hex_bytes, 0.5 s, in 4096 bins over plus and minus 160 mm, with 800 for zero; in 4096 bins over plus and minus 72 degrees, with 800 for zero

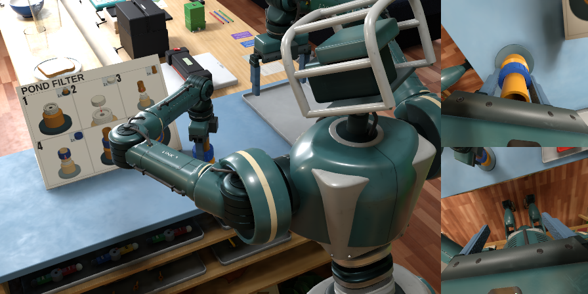R 117 613 1065, 0 100 0, 91 0 42, 110. L -75 916 1216, 0 100 0, 17 0 99, 57. Base. Camera 1002, -2 60 80, 100 3 0

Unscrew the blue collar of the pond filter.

8008008008008008000008027FD7ED80880019A997800800800
